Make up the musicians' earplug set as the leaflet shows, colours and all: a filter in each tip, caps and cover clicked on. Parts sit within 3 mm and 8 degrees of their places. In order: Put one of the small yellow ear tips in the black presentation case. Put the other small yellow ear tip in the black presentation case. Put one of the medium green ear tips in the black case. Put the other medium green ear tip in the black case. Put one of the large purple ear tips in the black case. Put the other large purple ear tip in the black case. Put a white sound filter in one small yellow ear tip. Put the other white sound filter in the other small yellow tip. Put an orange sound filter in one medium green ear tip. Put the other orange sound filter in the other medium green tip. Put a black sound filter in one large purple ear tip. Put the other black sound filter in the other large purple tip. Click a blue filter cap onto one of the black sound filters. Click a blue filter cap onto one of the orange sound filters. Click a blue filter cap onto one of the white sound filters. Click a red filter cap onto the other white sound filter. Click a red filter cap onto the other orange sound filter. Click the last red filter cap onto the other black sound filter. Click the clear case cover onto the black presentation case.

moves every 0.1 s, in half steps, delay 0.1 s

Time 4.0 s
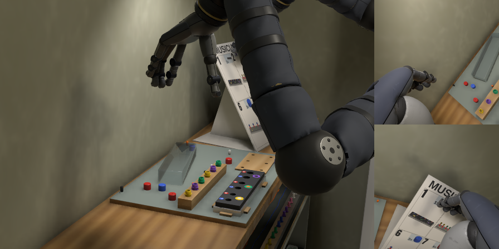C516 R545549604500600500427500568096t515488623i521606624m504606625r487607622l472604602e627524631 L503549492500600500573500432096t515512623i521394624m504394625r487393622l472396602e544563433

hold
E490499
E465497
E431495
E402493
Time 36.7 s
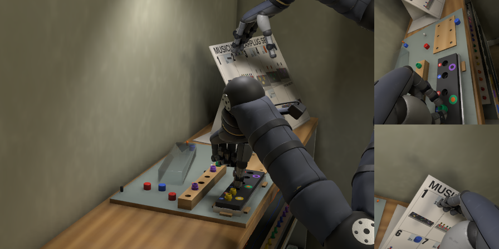C516 R545549604500600500427500568096t515488623i521606624m504606625r487607622l472604602e627525631 L529602512500600500506500400000t515465624i516444625m506456565r490459558l478459552e564595432

Lt501496499i501504499
Lt500499500i500501500
Lt500501500i500499500
Lt500503500i500498500
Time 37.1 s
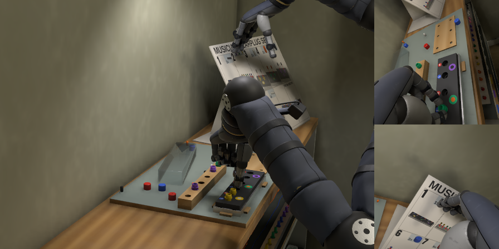C516 R545549604500600500427500568096t515488623i521606624m504606625r487607622l472604602e627525631 L529602512500600500506500400001t515465624i516443626m506456565r490459558l478459552e564595432

Lt500503500i500497500
hold
Lt500501500i499497500m500500502r500500502l500500502
Lm500499504
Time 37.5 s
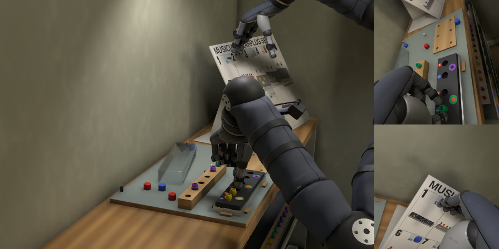C516 R545549604500600500427500568096t515488623i521606624m504606625r487607622l472604602e627525631 L529602512500600500506500400005t515468624i516440626m506456565r490459558l478459552e564595432

Li499498500m500500504r500501506l500501505
Lm500499504
Lm500500502r500501504l500500503
Lm500500502r500500502l500500502
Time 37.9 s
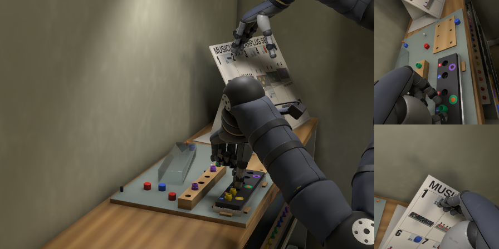C516 R545549604500600500427500568096t515488623i521606624m504606625r487607622l472604602e627525631 L529602512500600500506500400007t515468624i515438626m507455570r490460563l478460557e564595432

Lm500500502r500500502l501501502
hold
Lm500500502
L500494502
L500484502
L500476502m500501501
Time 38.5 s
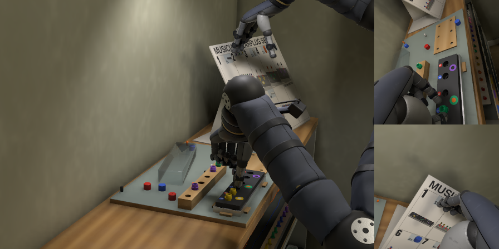C516 R545549604500600500427500568096t515488623i521606624m504606625r487607622l472604602e627525631 L529601512500600500506500400007t515468624i515438626m507455573r490460566l479461559e564594432

L500472504
L498474514
L493484528m499500501
L491494542t500501500i500499500
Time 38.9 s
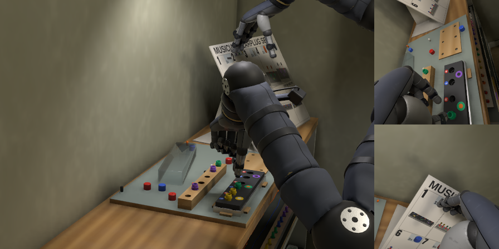C516 R545549604500600500427500568096t515488623i521606624m504606625r487607622l472604602e627525631 L528595515500600500506500400006t515468624i515438626m507456573r490460566l479461559e560591433

L489498550
L487498552t500502500e458450507
L489500554i500499500
L489500554
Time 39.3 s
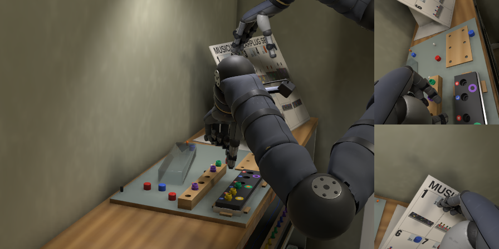C516 R545549604500600500427500568096t515488623i521606624m504606625r487607622l472604602e627524631 L525595525500600499506499400008t515470624i515437626m506456574r490460566l479461559e550581434

L489500554
L489498550
L489498548
L491500546
